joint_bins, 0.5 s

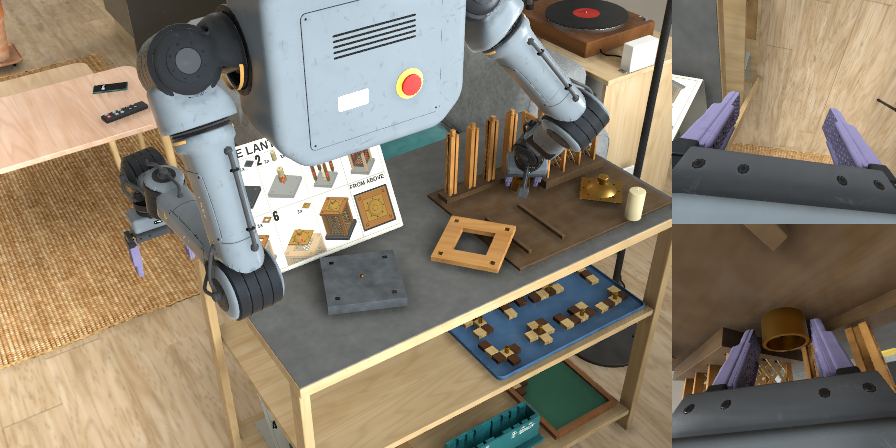R joints -25 35 14 69 -14 -19 53, 301 -651 851, 48 -32 -82, 56 83 0, 58. L joints -27 -2 6 127 4 -100 -10, 275 280 1009, 0 0 -100, 0 100 0, 94. Torso joints 660. Base. Camera -991 533 1966, 72 -36 -59, -48 -87 -5

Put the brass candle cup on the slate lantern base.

130 128 127 126 128 129 127 141 128 128 128 128 128 128 128 255 128 128 128 128
